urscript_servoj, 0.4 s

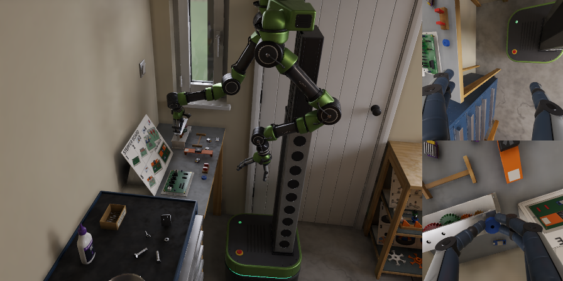R joints -7 21 59 -34 -95 -65, 562 -213 924, 2 5 -100, 28 96 6, 18, tips 0 -20 145, 12 12 146, -12 17 146. L joints -9 -54 120 4 -83 1, 113 202 926, 38 -11 -92, -92 8 -39, 126, tips 0 75 145, 12 -74 147, -12 -74 147. Torso joints 841. Base. Camera 201 1791 2083, 7 -85 -52, -100 -8 0
servoj([-0.1277, 0.3687, 1.0264, -0.5867, -1.6607, -1.1305]) # right
rq_move(219) # right
set_thumb([0.000, -0.020, 0.145]) # right
set_index([0.012, 0.012, 0.146]) # right
set_middle([-0.012, 0.017, 0.146]) # right
servoj([-0.1591, -0.9494, 2.0961, 0.0735, -1.4416, 0.0094]) # left
rq_move(0) # left
set_thumb([0.000, 0.075, 0.145]) # left
set_index([0.012, -0.074, 0.147]) # left
set_middle([-0.012, -0.074, 0.147]) # left
set_torso([0.841])
set_base([0.000, 0.000, 0.0000])

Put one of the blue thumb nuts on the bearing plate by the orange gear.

servoj([-0.0352, 0.5507, 0.7261, -0.1019, -1.9239, -0.1662]) # right
rq_move(249) # right
set_thumb([0.000, -0.011, 0.143]) # right
set_index([0.012, 0.008, 0.145]) # right
set_middle([-0.012, 0.007, 0.143]) # right
servoj([-0.1784, -0.9485, 2.0974, 0.0790, -1.4432, 0.0273]) # left
set_base([0.000, 0.000, 0.0001])
